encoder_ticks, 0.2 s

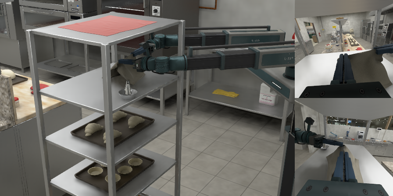R joints 6 108 108 84 -51 94, 832 -62 1427, 70 70 -8, 71 -71 0, 3. L joints 3 144 144 82 -49 95, 904 33 1422, 69 -72 -11, -72 -69 0, 2. Torso joints 959. Camera 1069 1814 1954, -15 -91 -38, -99 16 -1
2111,108,108,3001,1471,3117,3,2080,144,144,2981,1489,3134,2,959

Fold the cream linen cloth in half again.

2096,98,98,3155,1485,3019,0,2099,135,135,3125,1478,3038,0,959
